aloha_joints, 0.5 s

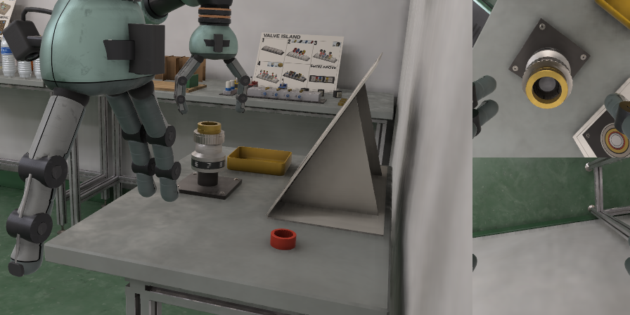R joints 27 0 87 0 -114 -90, 545 -237 1033, 0 0 -100, 0 100 0, 126, tips 0 -75 146, 12 74 147, -12 74 147. L joints -9 34 123 35 -109 -123, 356 334 1013, 0 0 -100, 78 62 0, 93, tips 0 56 146, 12 -55 147, -12 -55 147. Torso joints 891. Base. Camera 761 -515 1170, -37 89 -27, 92 39 4
[-0.159, 0.586, 2.150, 0.612, -1.895, -2.148, 0.74, 0.000, 0.056, 0.146, 0.012, -0.055, 0.147, -0.012, -0.055, 0.147, 0.471, 0.000, 1.518, -0.002, -1.989, -1.572, 1.00, 0.000, -0.075, 0.146, 0.012, 0.074, 0.147, -0.012, 0.074, 0.147, 0.891, 0.000, 0.000, 0.000]

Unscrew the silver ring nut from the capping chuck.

[-0.165, 0.563, 2.145, 0.589, -1.896, -2.539, 0.74, 0.000, 0.056, 0.146, 0.012, -0.054, 0.147, -0.012, -0.054, 0.147, 0.471, 0.000, 1.518, -0.001, -1.989, -1.572, 1.00, 0.000, -0.075, 0.146, 0.012, 0.074, 0.147, -0.012, 0.074, 0.147, 0.891, 0.000, 0.000, 0.000]
